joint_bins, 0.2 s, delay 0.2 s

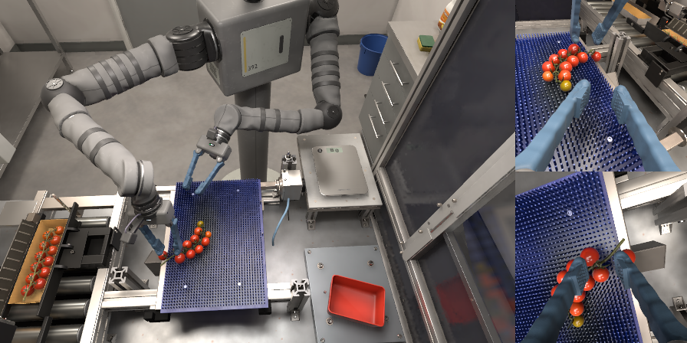R joints 100 85 -104 107 -122 84 31, 495 -515 223, 30 -2 -95, -50 -85 -14, 34. L joints 55 -14 -93 100 19 -76 -93, 356 -386 239, 53 -77 -36, -82 -57 0, 28. Camera 890 -452 1033, -51 27 -82, 47 88 0

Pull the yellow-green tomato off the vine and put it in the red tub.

124 127 128 104 161 132 82 70 128 128 128 128 128 128 128 58
